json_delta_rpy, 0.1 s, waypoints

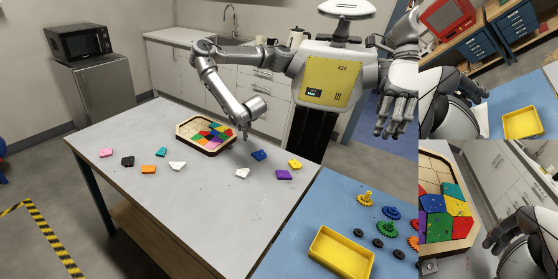R 369 -300 931, -7 1 -100, -88 -47 5, 58, tips 13 14 134, 26 88 136, 7 88 136, -11 43 71. L 616 117 1240, 0 0 -100, -100 0 0, 104, tips 9 10 133, 25 -112 135, 7 -113 135, -11 -113 131. Base. Camera 1261 -58 1543, -74 -34 -58, -42 91 0

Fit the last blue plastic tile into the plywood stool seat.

{"right": {"position": {"x": 17.1, "y": 31.3, "z": -0.3}, "rotation": {"roll": 0.0, "pitch": -1.2, "yaw": 9.1}, "grip": 0.57, "thumb": {"thumb_x": 0.4, "thumb_y": -0.3, "thumb_z": 0.0}, "index": {"index_x": 0.0, "index_y": 0.4, "index_z": 0.0}, "middle": {"middle_x": 0.0, "middle_y": 0.2, "middle_z": 0.0}, "ring": {"ring_x": 0.0, "ring_y": 0.0, "ring_z": 0.1}}, "left": {"position": {"x": 0.0, "y": -0.2, "z": 0.0}, "rotation": {"roll": -0.1, "pitch": -0.1, "yaw": 0.0}}, "base": {"forward": 0.1, "left": 0.7, "turn_left": 0.0}}
